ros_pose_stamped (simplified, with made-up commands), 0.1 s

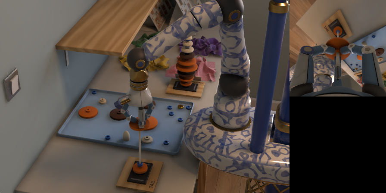R 341 256 243, 0 0 -100, 50 -87 0, 16, tips 0 -16 131, 14 8 131, -14 8 131. Base. Camera -99 1492 1184, 27 -80 -54, -95 -32 -1
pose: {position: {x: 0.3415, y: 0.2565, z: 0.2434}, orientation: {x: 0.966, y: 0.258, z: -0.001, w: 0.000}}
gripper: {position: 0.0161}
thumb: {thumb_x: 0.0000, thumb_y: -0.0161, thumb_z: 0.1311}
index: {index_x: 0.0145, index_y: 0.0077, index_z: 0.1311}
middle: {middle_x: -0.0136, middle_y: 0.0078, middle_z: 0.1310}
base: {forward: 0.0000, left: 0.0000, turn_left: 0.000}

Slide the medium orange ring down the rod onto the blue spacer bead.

pose: {position: {x: 0.3415, y: 0.2566, z: 0.2412}, orientation: {x: 0.966, y: 0.258, z: -0.001, w: 0.000}}
gripper: {position: 0.0014}
thumb: {thumb_x: 0.0000, thumb_y: -0.0100, thumb_z: 0.1277}
index: {index_x: 0.0051, index_y: 0.0021, index_z: 0.1248}
middle: {middle_x: -0.0049, middle_y: 0.0030, middle_z: 0.1257}
base: {forward: 0.0002, left: 0.0000, turn_left: 0.000}
